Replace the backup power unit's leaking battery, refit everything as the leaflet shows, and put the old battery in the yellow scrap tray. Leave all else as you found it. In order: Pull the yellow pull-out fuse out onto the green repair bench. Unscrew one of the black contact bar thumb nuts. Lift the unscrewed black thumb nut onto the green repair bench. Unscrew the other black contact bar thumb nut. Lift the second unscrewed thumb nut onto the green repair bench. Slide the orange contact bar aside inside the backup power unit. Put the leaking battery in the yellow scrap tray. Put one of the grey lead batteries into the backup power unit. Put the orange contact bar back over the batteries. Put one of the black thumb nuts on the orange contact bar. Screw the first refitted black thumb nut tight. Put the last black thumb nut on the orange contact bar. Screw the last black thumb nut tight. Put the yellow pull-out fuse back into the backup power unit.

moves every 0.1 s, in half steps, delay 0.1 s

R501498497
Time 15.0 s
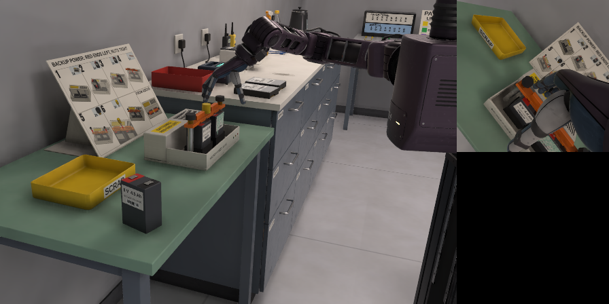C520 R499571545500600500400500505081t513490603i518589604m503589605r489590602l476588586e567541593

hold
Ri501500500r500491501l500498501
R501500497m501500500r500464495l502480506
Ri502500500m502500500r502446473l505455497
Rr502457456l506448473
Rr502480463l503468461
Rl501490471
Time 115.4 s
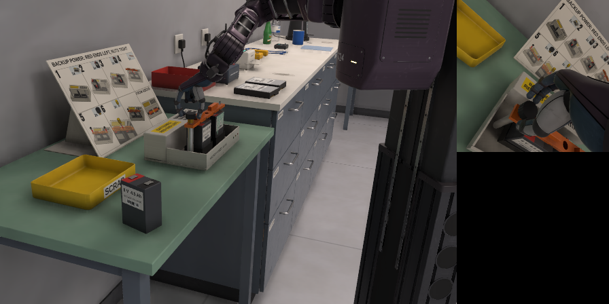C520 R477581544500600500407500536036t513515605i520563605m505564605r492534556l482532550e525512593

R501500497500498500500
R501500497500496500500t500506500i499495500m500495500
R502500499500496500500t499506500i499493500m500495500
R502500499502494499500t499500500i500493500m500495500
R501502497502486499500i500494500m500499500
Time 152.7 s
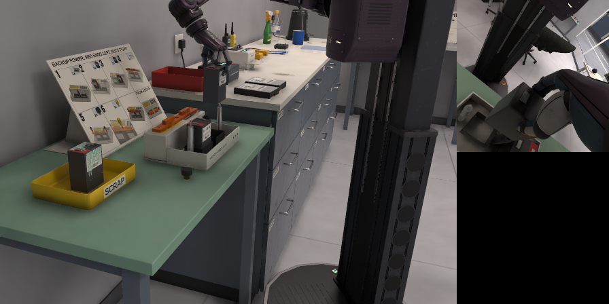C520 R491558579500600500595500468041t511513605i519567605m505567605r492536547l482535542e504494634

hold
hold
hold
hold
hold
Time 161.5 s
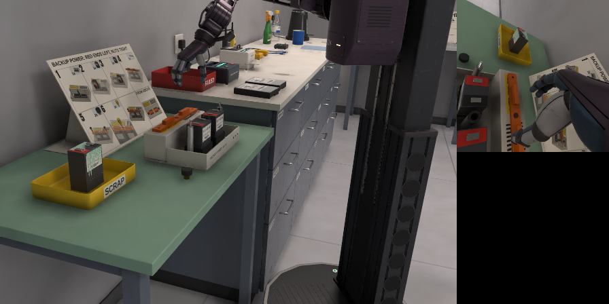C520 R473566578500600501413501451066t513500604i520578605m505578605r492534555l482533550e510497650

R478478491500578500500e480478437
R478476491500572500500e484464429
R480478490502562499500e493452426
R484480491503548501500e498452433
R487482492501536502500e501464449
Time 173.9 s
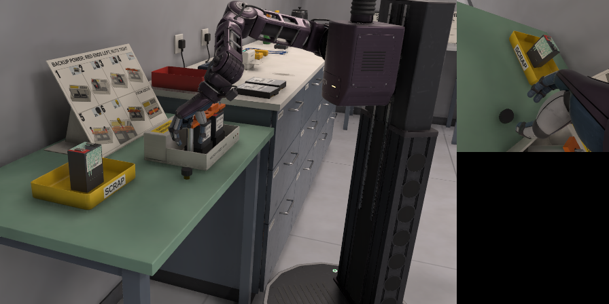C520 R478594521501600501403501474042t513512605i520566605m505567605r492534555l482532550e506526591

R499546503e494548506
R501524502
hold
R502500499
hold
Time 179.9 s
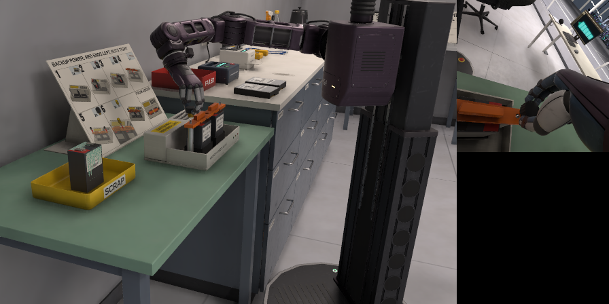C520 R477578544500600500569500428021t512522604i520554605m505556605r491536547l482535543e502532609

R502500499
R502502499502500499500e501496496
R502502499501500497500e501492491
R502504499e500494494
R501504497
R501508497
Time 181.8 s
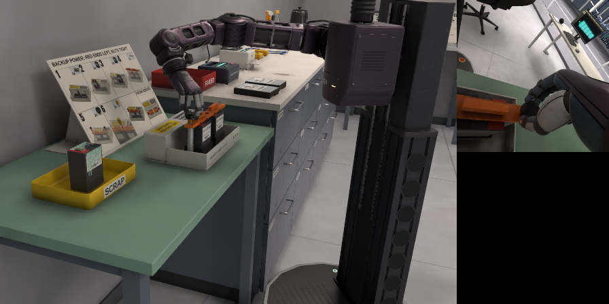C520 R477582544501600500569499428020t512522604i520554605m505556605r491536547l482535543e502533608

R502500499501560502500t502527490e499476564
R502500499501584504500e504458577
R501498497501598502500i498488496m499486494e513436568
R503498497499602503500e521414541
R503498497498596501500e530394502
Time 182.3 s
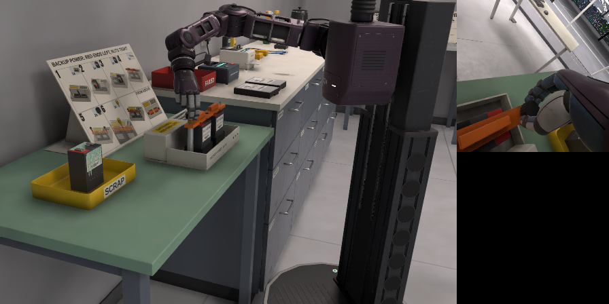C520 R477582544500600501520501402020t512522604i520554605m505556605r491536547l482535543e502524622

R501498497498586501500e537388466
R501498497498574501500e547392435
R502498499500562500500e551410421
R502498499502552499500e543438430
R503498501502550499500e524470460
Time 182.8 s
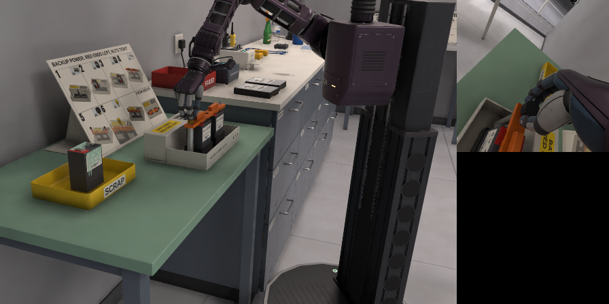C520 R477582544499600500449500414020t511523604i520553605m504556605r491536547l482535543e513498612

R502498499500558500500e501500491
R502498499498572501500e482526508
R502498499498590501500e472544504
R502498499500604500500t504525490e468558486
R502498499500612500500e475558460
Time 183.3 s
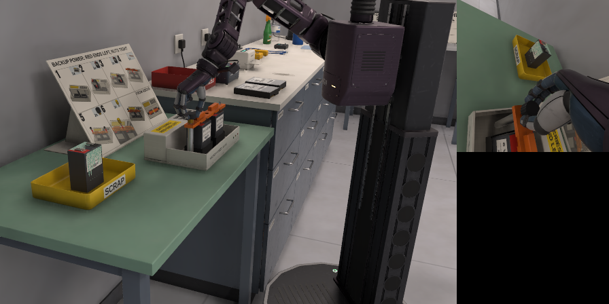C520 R477582543500600500410500457020t511523604i520554605m504557605r491536547l482535543e512499608

R503498501500610500500e499532430
R503498501500604500500
R503496501502594499500e516516425
R503498503502576499500e525504432
R505498502500552500500e526492447
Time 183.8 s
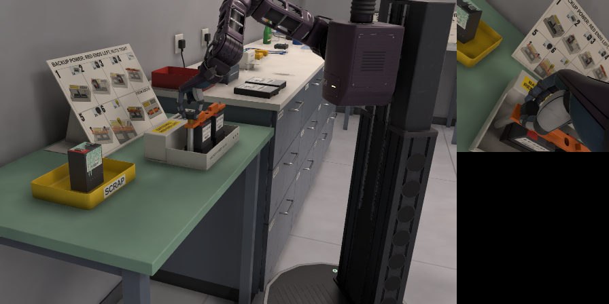C520 R477582544500600500412500548020t513523604i520554605m504557605r491536547l482535543e511508592

R505496502500526500500e516494473
hold
hold
hold
R503498501500500500500
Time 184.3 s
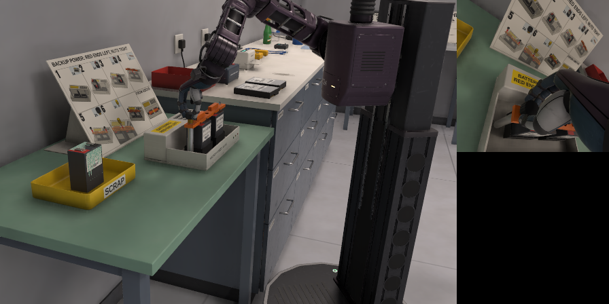C520 R477582544500600500427500568020t514523604i520554605m504556605r491536547l482535543e515507585

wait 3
R503498501500500500500
Rt500525490i498486495
hold
hold
R504498501499494498500t500519494i498490497m500489496
R504496501499484498500t500507498i499497499m500496499
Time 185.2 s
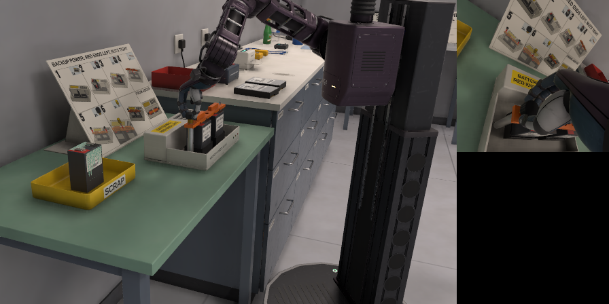C520 R477582544500600501427499569020t513523604i520554605m504556605r491536547l482535543e515508584

R505496502499458498500t500499500i500501500m500501500e480500545
R505496502500430500500t500497500i500503500m500503500e471498569
R505498502499404498500t499495500i500504500m500505500e476486584
R506498500499386498500t498493500i500507500m501507500r500499503l501498502e471504605
R504500499499378498500m501504500l501498503e463534625
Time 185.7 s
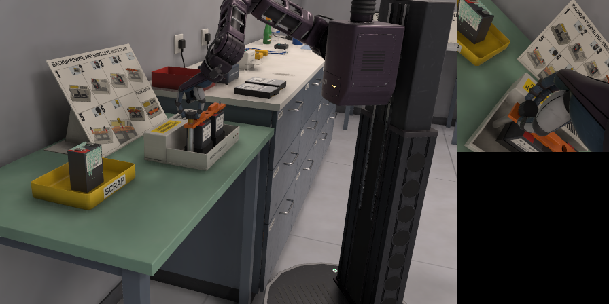C520 R477581544500600501402500520028t514519604i520559605m504561605r491536547l482535543e511506596

R500500500497376499500t499497500r500498506l500499504e472538620
R501498502498382501500t499500500l500499503e487526598
R504496499498392501500t500501500r500500503e494520574
R504498499498408501500t500501500r500500502l500500501e496520550
R501498497496420501500r500500502l500500501
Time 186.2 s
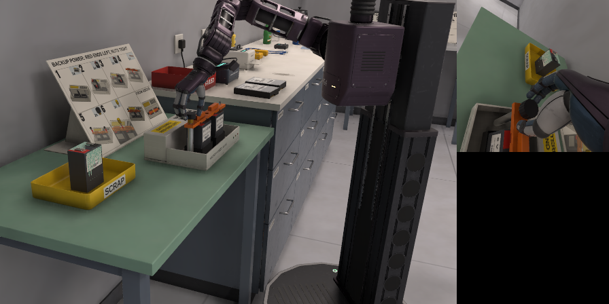C520 R477581544500600502432502427036t513515604i520563605m505564605r491534553l482533547e506513621

R501498497498428501500l500500501
R501498497498426501500l500500501
R501500497500418500500r500500501l500500501
R500500500500410500500l501500502
R501500497500398500500
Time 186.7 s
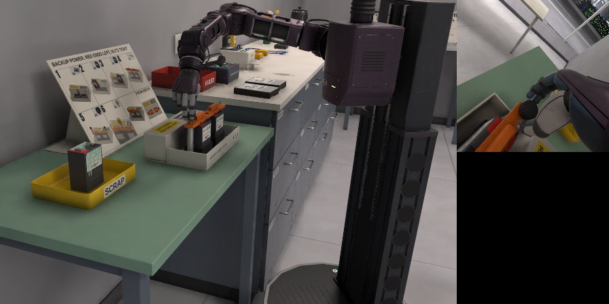C520 R476581544500600501496501400036t513516604i520563605m505564605r491534555l482533549e503526627

R501500497498394501500e491540427
R503500497497408499500e497516418
R504498499500430500500e502498425
R504498499501460502500e503494453
hold
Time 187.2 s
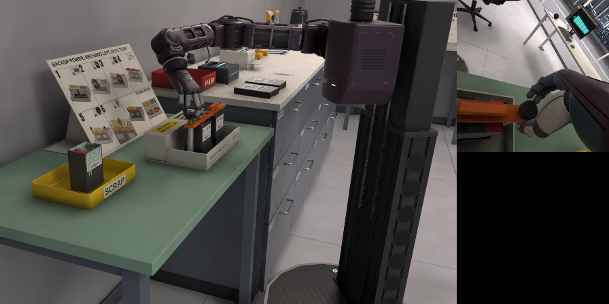C520 R477581543501600499567499426036t513516604i520563605m505564605r491534556l483533550e501535611

hold
hold
R502500499t500505500i500494500m500495500
R502500499501502502500
R502500499500504500500i499494500m500495500
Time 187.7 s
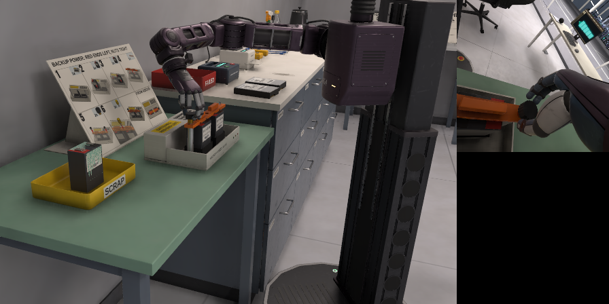C520 R477581543500600499569500428031t513518604i520561606m505561605r491534556l483533550e501535609

R504500499500504500500t500504500i499494500m500495500
R503498497500506500500t500504500i500494500m500495500
R503498497500514500500t500499500i500496500m500495500
R501500497500536500500t500505499i500497499m500498499
R502500499501562502500t502517495i499492497m500494497r500500498l500500498e500478559
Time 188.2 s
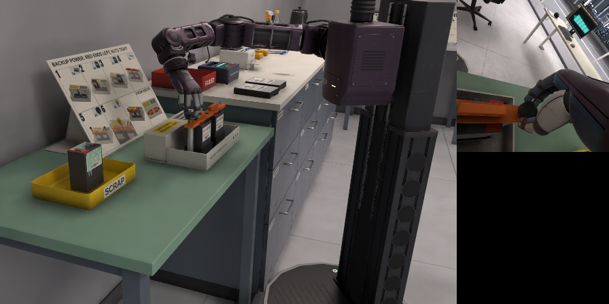C520 R477581543500600499562500421024t512519605i520554606m505555606r491534556l483533550e501534611

R502500499501584502500t503528491i498488496m500490495e505460570
R502498499500596500500t504529489i497486495m500488494r500500497e511444562
R502498499499594498500i497485495m499487495l501500498e516428539
R504498499498586501500r500500498e522410509
R503498501498574501500r500500498l501500498e524410485
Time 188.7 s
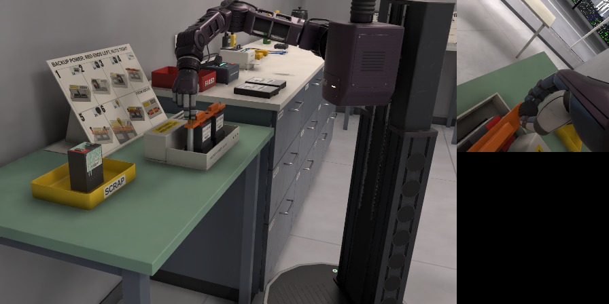C520 R476582544500600501489501401020t512522604i520554605m505555605r492534553l483533548e503523625

R503498501500566500500m500487494r500500498l500500498e523426475
R502498499500562500500e518450473
R504500499502558499500i498484494m500486494r500500498l500500498e508478480
R504500499502562499500e499502485
R502500499500572500500e497504478
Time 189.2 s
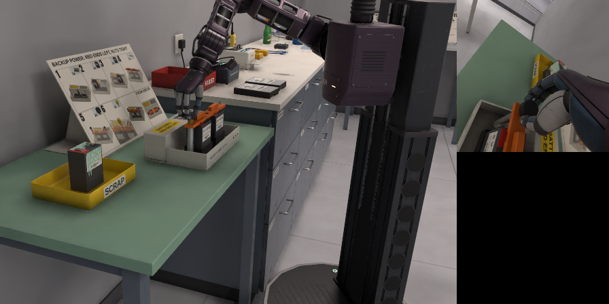C520 R476582544500600500437501423020t512523604i521555606m504556605r492534550l482533545e508507620

R502498499501588502500t505526490i497484494r500501498l500501499e501496455
R504498499503600501500e497512442
R504498499503610501500e495524432
R504500499500610500500e508508413
R506500498502608499500e529482395
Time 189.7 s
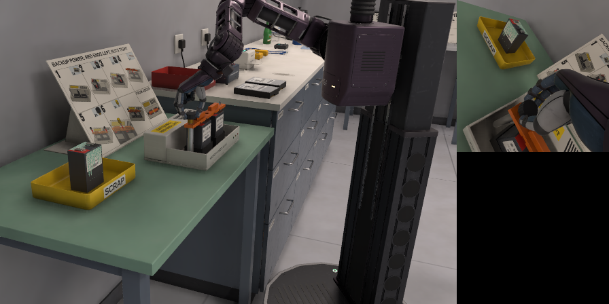C520 R477582544500600500400500497020t513523604i521555606m504555605r492534548l482534544e507509609

R506498498502602499500e530492403
R506498498503584501500e527502419
R506500498502562499500e528498433
R505498496502536499500e522496454
R505498496500514500500t503519494i497486496m501491497r500501499l500501499
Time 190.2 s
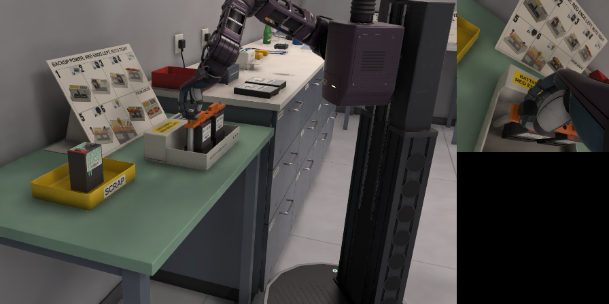C520 R477582544500600500425500566020t513523604i521555606m504555605r492534548l482534544e514507587

Rt503521493i496485495m501489496
Rt504524491i496484494m501488495
Rt503520494i497487496m500490496
R506500498502496499500t501507499i500495499m500496499
R506500498502488499500t500499500i501501500m500501500e493504511
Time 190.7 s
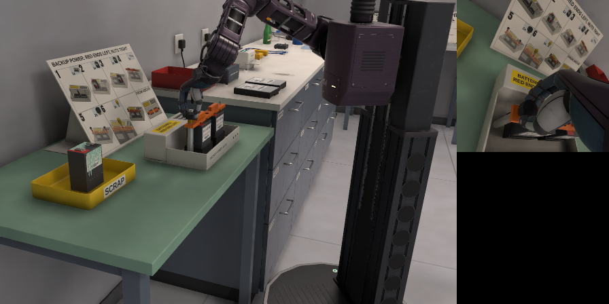C520 R477581544500600500426500568020t513522604i520555606m504555605r492535547l482535543e515507585

R504500499501462497500t500497500i501503500m500503500e478508541
R502500499499432498500t499495500i500505500m500505500e472500567
R501500502500406500500t499492500i500508499m500508499r500499503l500499501e479486579
R504500501500388500500t499495500i499506499m501506499l500498505e472504603
R504498499499380498500t500498500i499502500m501503500r500499506l500499504e464534621
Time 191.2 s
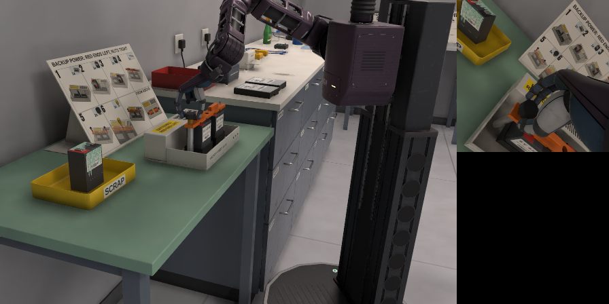C520 R477582544500600501402500518034t513516604i521563606m504562605r492535549l482534543e511506597

R500498500497382499500m501500500e472536615
R498498501498386501500i500499500l500500501e488526593
R502498499498396501500r500500502l500500501e496520567
R501498497498410501500l500500501
R499498498498424501500r500500502l500500501
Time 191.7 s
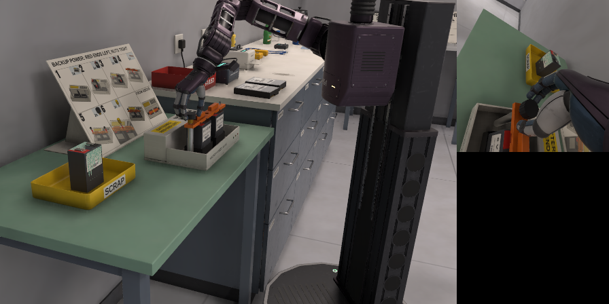C520 R477581544500600501433501426036t513515604i520563605m505564605r492534554l482533547e506513622

R499500498500430500500l501500502
R502500499500430500500
R502500499500420500500
R502500499500408500500
R502500499500398500500
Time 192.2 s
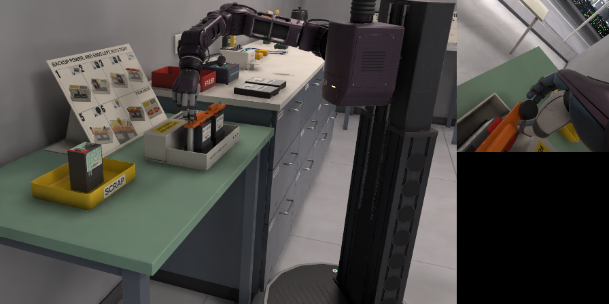C520 R476581544500600501496501400036t513515604i520563605m505564605r492534556l482533550e503526627

R503500497500394500500e493538426
R505500496500408500500e496514417
R503496497500428500500e503498425
R502498499501460502500e503492453
hold
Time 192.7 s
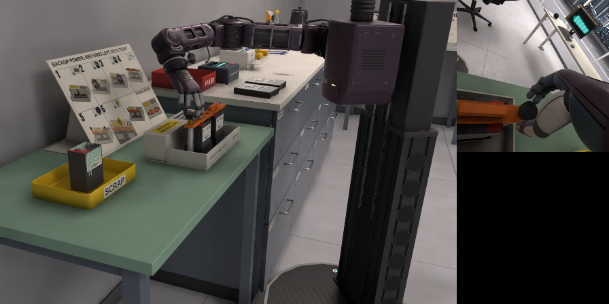C520 R477581543501600499567499426036t513515604i520563605m505564605r492534556l482533550e501535611

R503498501501498502500
hold
hold
R501500497t500505500i500495500m500495500
R501500497500502500500
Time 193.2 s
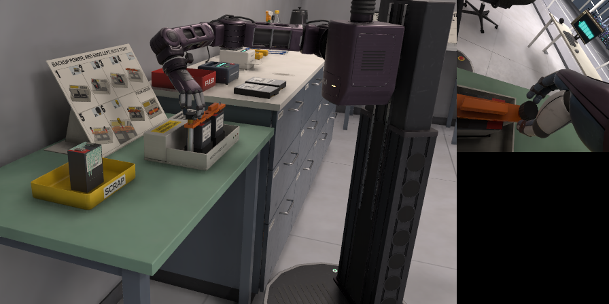C520 R477581544500600499569500428036t513515604i520563605m505563605r492534556l482533550e501534609

R503500497500504500500t500505500i500495500m500495500
R504500499500504500500t500504500i500495500m500495500
R504500499501506502500t500499500i500495500m500495500
R503500497501514502500t500499500i500495500m500495500
R501500497500536500500i500494500m500501500
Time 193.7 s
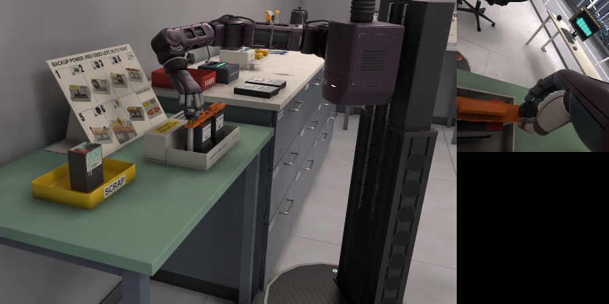C520 R477581543499600500566500425025t512519605i520555605m505556605r492534556l482533550e501534610

R500500500500562500500t501513498i499497499m500497499r500500499
R501500502500584500500t502523493i498493497m500492496r500500497l500500498e505462570
R500498500500596500500t504530489i497488495m499487494e511438562
R502498499500596500500t504527490i497486495m499486494e517422536
R503498497498588501500r500500498l500500498e523406507
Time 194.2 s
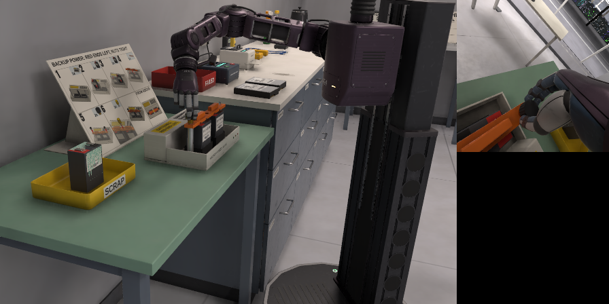C520 R477582544500600501505501400020t512523604i520555605m505556605r492534553l482533548e502527624

R502496499498576501500t503525490r500500498e526408484
R502496499500566500500r500500498l500500498e524426472
R502496499500560500500e518450473
R502496499500558500500r500500498l500501498e509478482
R502496499500562500500e499500490
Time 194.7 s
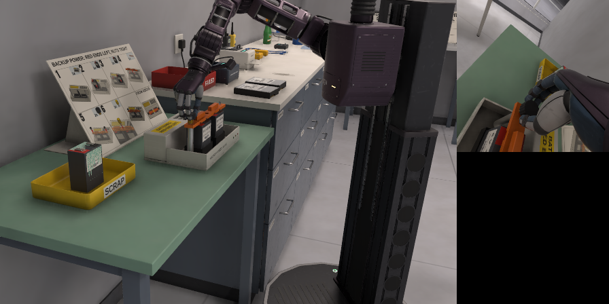C520 R477582544500600501445500417020t513523604i520555605m504556605r492534551l482533545e508507621

R502496499500570500500e497504480
R503496501500586500500t502524491r500501498l500501498e502496457
R503498501500600500500e498510446
R503498501500608500500t501522492i498486495m500487495e494522434
R503498501500610500500t501524490i498485494m500486494r499501499e508506414
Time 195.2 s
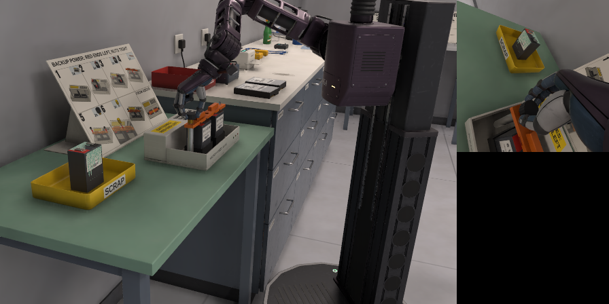C520 R477582544500600500403500477020t513523604i520555605m504556605r492535548l482535543e508508612

R503498501502608499500e531482394
R504498501503602501500i497486495e528494405
R505498502501584502500i497486495r500501499e523504426
R505500502500564500500e527496438
R505498502500534500500e520494461
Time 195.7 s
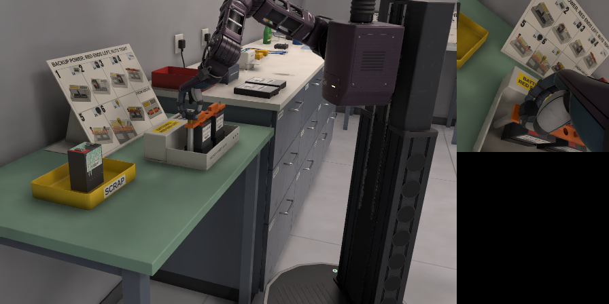C520 R477582544500600500420500560020t513523604i520554605m504555605r491536547l482535543e512508590

hold
hold
hold
R503498501500500500500
hold
hold
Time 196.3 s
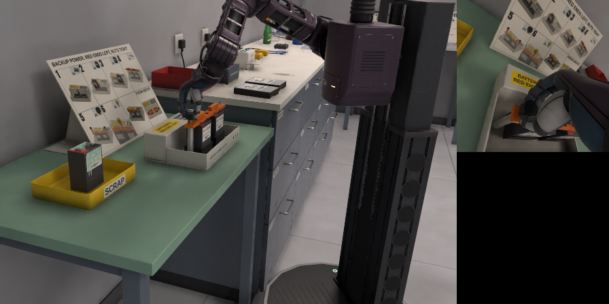C520 R477582544500600501427499568020t513523604i520554605m504555605r492536547l482535542e515507585

hold
R503498501500500500500
Rt500525491
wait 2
R504498501499494498500t500518495i498490497m500491497
R504498501499486498500t500506499i499497499m500497499
R504500501499458498500t500499500i500501500m500501500e479504543
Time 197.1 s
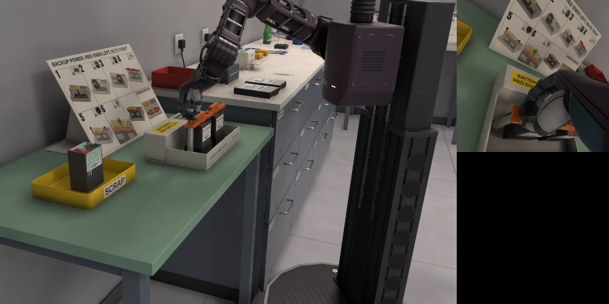C520 R477582544499600501427499568020t512522604i520554605m504555605r492536547l482535542e515507585

R504500501499430498500t500497500i500503500m500503500e471500569
R503498501499404498500t499495500i500505500m500505500e478488582
R504498499499386498500t499494500i500507500m501507500r500500501l500499501e470504604
R506500498499378498500m501505500r500498505l500498504e462534623
R502500499497378499500t500498500r500499504l500499503e473538617
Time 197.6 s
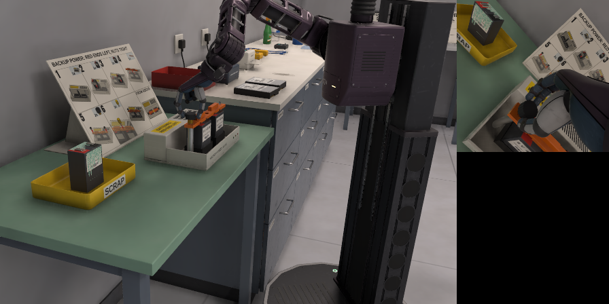C520 R477581544500600501400500508031t513517604i520560605m504561605r492536547l482535543e509507602

R502500499497382499500r500499506l501499505e487526596
R504496499498392501500e495518570
R505496496498408501500r500499504l500499503
R502498495498422501500r500500502
R501498497496428501500l500500501
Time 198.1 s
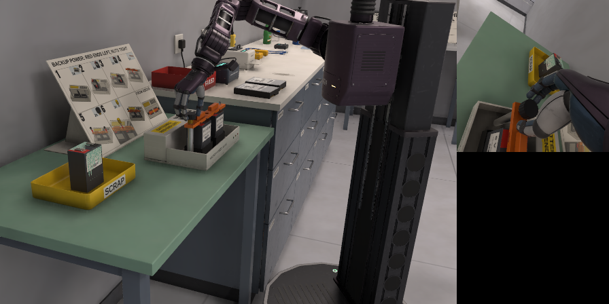C520 R477582544500600502438501422036t513515604i520563605m505563605r492534554l482533549e505513623

R500500500498426501500
R500500500500418500500
R501500497500408500500
R501500497500398500500
R501500497498396501500e491540427
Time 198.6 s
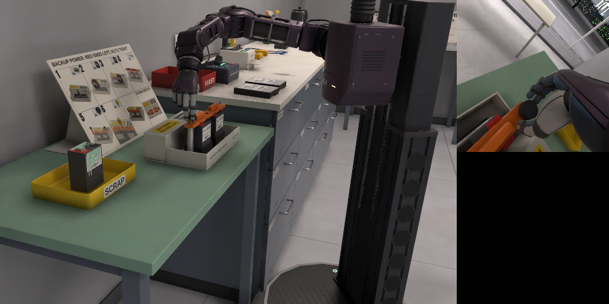C520 R476582544500600501505501400036t513515604i520563605m505563605r492534555l482533550e502530626

R503500497497408499500e499516418
R505500496500428500500e503500423
R503498497501460502500e502494451
hold
hold
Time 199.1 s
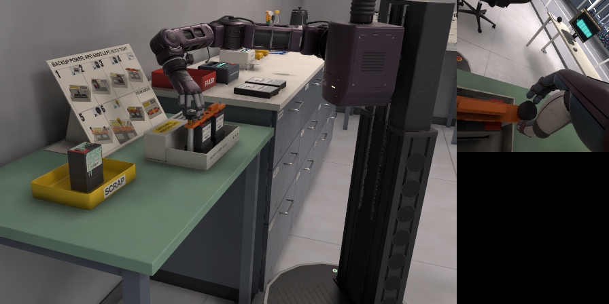C520 R477581543500600499569499427036t513515604i520563605m505563605r492534555l482533550e501535609

hold
R502498499t500505500i499495500m500495500
R503498501501502502500
R501498502501504502500i500495500m500495500
R500500500500506500500t500504500i500495500m500495500
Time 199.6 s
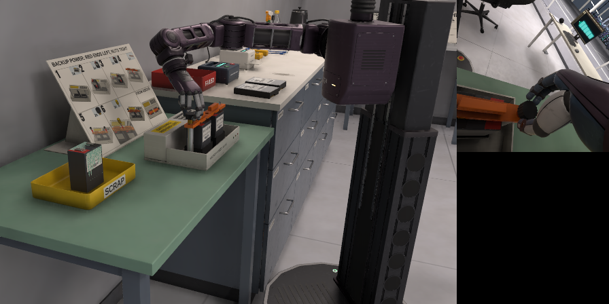C520 R477582543500600499569500428030t513518604i520560605m505560605r492534555l482533550e501535609

R502500499500508500500t500504500i500495500m500495500
R504500499500512500500t500504500i500495500m500495500
R502498499502534499500t501505499i500497499m500498499
R502498499500562500500t502517495i499493497m500493496r500500498l500500499e500480559
R503500501500584500500t504526490i498488495m500489494l501500498e504462573
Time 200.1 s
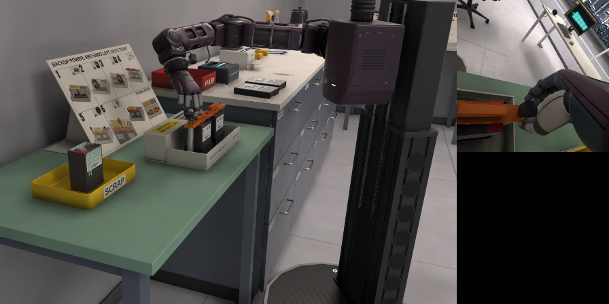C520 R477582543500600500562500422024t512520605i520555606m505556606r492534555l482533550e501534613

R503498501500596500500t504527490i498487496m500488495r500500498e510444564
R504498499498594501500t504526490i497485496m499486495r500500498l501500498e516428539
R503498497498586501500r500500498l500500498e522412509
R503498497500576500500r500500498l500500498e524412485
R501498497500566500500i498485495r500500498l500500498e522428473
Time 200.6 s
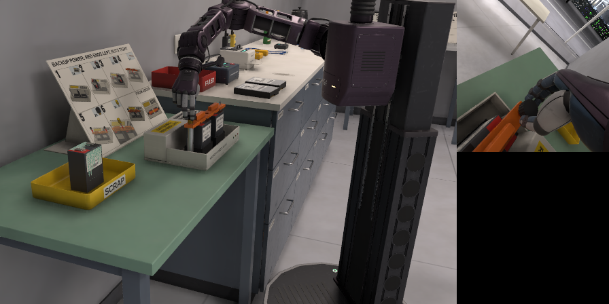C520 R476582544500600500482500402020t512523604i520556605m504555605r492534552l483533547e504518625

R502498499500560500500e517450475
R502498499500558500500m501488495r500500498l500501498e509476482
R504498499500564500500e500500487
R504498499500574500500r500500498
R503498497500588500500
